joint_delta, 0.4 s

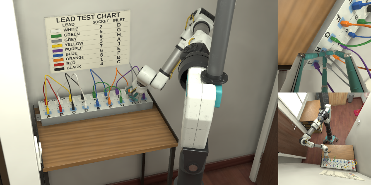R joints 58 97 -117 118 11 -53 131, 313 -652 899, 27 -50 -82, 38 -73 57, 5, tips 0 -4 197, 10 6 199, -10 6 199. Torso joints 518. Base. Camera 100 1110 2116, 9 -83 -56, -99 -12 3

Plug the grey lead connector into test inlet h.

R502504510490542528466524t500515494i465485482m536486482 B500500500
